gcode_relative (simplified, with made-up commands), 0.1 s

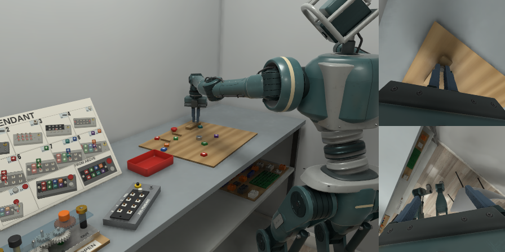R 358 -212 205, 0 0 -100, 0 -100 0, 110. L 624 378 42, 0 0 -100, -38 -93 0, 11. Base. Camera -919 695 549, 93 -17 -33, -18 -98 0

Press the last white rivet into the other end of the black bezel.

T2 G91 G1 X-2.8 Y1.5 Z14.0 A0.0 B0.0 C0.0 S0.3
